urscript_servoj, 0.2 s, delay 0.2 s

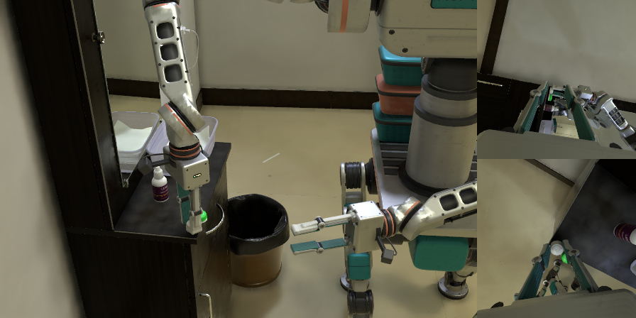R joints -8 107 -28 112 99 -44 86, 360 -593 38, 0 0 -100, -79 -62 0, 31. L joints 35 -10 -87 59 -125 -25 -109, 386 -349 24, 35 -94 0, 0 0 100, 42. Torso joints 180. Camera 1382 -346 864, -84 -11 -54, -11 99 -3
servoj([-0.1333, 1.8648, -0.4917, 1.9558, 1.7211, -0.7709, 1.4977]) # right
rq_move(200) # right
servoj([0.6045, -0.1684, -1.5139, 1.0244, -2.1885, -0.4291, -1.9022]) # left
rq_move(181) # left
set_torso([0.180])

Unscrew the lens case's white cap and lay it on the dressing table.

servoj([-0.4151, 1.7308, -0.0298, 2.0566, 1.6159, -1.0527, 1.9327]) # right
rq_move(220) # right
servoj([0.6076, -0.1655, -1.5141, 1.0320, -2.1805, -0.4254, -1.9122]) # left
set_torso([0.179])
